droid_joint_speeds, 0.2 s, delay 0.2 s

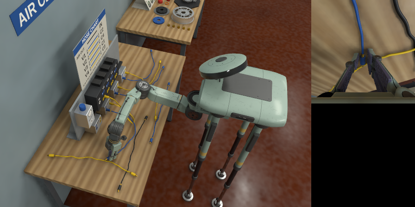R joints 4 101 -83 93 94 -87 38, 644 408 23, 13 17 -98, -79 61 0, 23. Torso joints 578. Base. Camera 216 1169 1528, 15 -63 -76, -96 -28 4

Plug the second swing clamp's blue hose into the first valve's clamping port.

[0.00, 0.00, 0.00, 0.00, 0.01, -0.01, -0.01, 1.00, 0.000, 0.000, 0.000, 0.00]
